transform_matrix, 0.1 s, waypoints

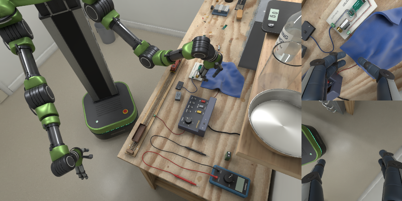R 686 -134 717, 0 0 -100, 97 -26 0, 126, tips 0 -75 146, 12 74 147, -12 74 147. L 571 646 938, 0 3 -100, 7 100 3, 28, tips 0 23 145, 12 -22 146, -12 -21 146. Camera 1125 213 1741, -55 10 -83, 33 94 -11
right matrix: 0.259 0.966 -0.004 0.686 0.966 -0.259 0.002 -0.134 0.001 -0.004 -1.000 0.717; gripper: 0.126; thumb: 0.000 -0.075 0.146; index: 0.012 0.074 0.147; middle: -0.012 0.074 0.147
left matrix: -0.997 0.074 0.002 0.571 0.074 0.997 0.025 0.646 0.000 0.025 -1.000 0.938; gripper: 0.028; thumb: 0.000 0.023 0.145; index: 0.012 -0.022 0.146; middle: -0.012 -0.021 0.146

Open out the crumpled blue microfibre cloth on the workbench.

right matrix: 0.250 0.968 -0.004 0.686 0.968 -0.250 -0.005 -0.133 -0.006 -0.003 -1.000 0.717
left matrix: -0.973 0.229 0.001 0.566 0.229 0.973 0.031 0.630 0.006 0.031 -1.000 0.915; gripper: 0.030; thumb: 0.000 0.024 0.146; index: 0.012 -0.023 0.147; middle: -0.012 -0.023 0.147
